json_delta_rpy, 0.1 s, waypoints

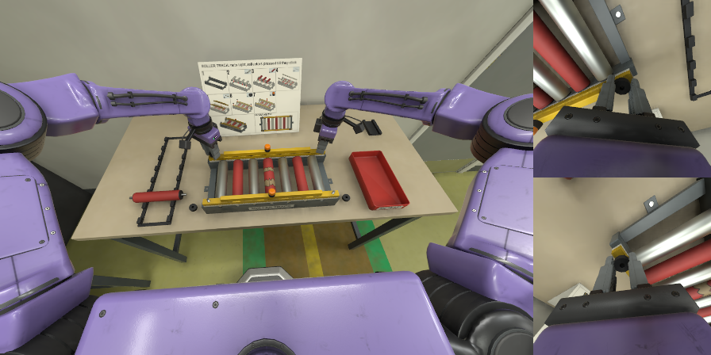R 569 -243 103, 0 0 -100, -93 37 0, 25. L 567 168 103, 0 0 -100, 60 80 0, 27. Base. Head -4 57. Camera 120 -5 611, 54 -3 -84, -6 -100 0

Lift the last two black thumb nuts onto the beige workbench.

{"right": {"position": {"x": -0.1, "y": 1.2, "z": 1.6}, "rotation": {"roll": 0.0, "pitch": 0.0, "yaw": 33.0}, "grip": 0.00}, "left": {"position": {"x": 0.5, "y": -1.0, "z": 1.6}, "rotation": {"roll": 0.0, "pitch": 0.0, "yaw": 33.0}, "grip": 0.00}}
